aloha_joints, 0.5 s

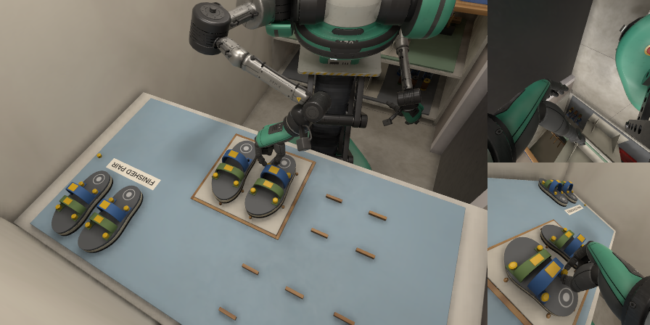R joints 116 32 -114 103 81 -107 160, 501 -188 915, 13 -4 -99, -2 -100 3, 3, tips 15 33 125, 16 58 125, 7 44 68, -10 41 60, -21 40 54. L joints -50 -2 4 134 -19 -101 43, 12 275 653, -77 -19 -61, -25 -78 57, 96, tips 15 12 123, 21 -106 124, 4 -106 125, -13 -107 122, -28 -104 102. Torso joints 214. Base. Camera 969 -100 1596, -55 -19 -81, -18 98 -10
[-0.880, -0.040, 0.076, 2.338, -0.325, -1.763, 0.744, 1.00, 0.015, 0.012, 0.123, 0.021, -0.106, 0.124, 0.004, -0.106, 0.125, -0.013, -0.107, 0.122, -0.028, -0.104, 0.102, 2.033, 0.557, -1.993, 1.797, 1.412, -1.861, 2.796, 0.03, 0.015, 0.033, 0.125, 0.016, 0.058, 0.125, 0.007, 0.044, 0.068, -0.010, 0.041, 0.060, -0.021, 0.040, 0.054, 0.214, 0.000, 0.000, 0.000]

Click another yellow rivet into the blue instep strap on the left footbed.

[-0.880, -0.040, 0.076, 2.338, -0.325, -1.763, 0.744, 1.00, 0.015, 0.012, 0.123, 0.021, -0.106, 0.124, 0.004, -0.106, 0.125, -0.013, -0.107, 0.122, -0.028, -0.104, 0.102, 2.021, 0.557, -1.998, 1.801, 1.403, -1.853, 2.806, 0.00, 0.016, 0.038, 0.123, 0.017, 0.053, 0.124, 0.007, 0.044, 0.067, -0.010, 0.042, 0.059, -0.021, 0.040, 0.054, 0.214, 0.000, 0.000, 0.000]
